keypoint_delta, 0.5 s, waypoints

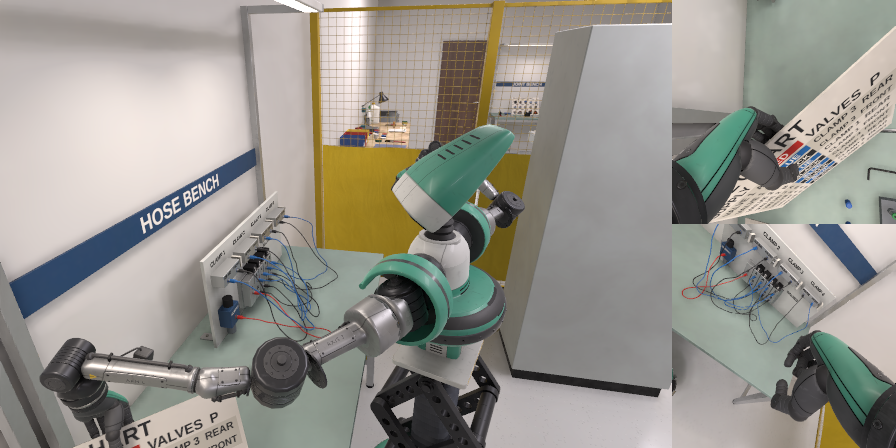R 269 504 1412, 0 100 0, -99 0 10, 10, tips 17 29 106, 17 65 108, 7 43 74, -10 40 66, -22 39 59. L -392 660 470, 26 87 -42, 31 -49 -82, 36, tips 15 -21 124, 21 -72 125, 4 -72 125, -13 -72 122, -27 -76 109. Base. Camera 886, 0 40 92, 100 1 0

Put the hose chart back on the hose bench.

R500500500504500500495500501t500500500i500500500m500500500r500501499l500500500 L500500500495507512504493488t500494500i500509500m500509500r500512500l500508500 B500500500
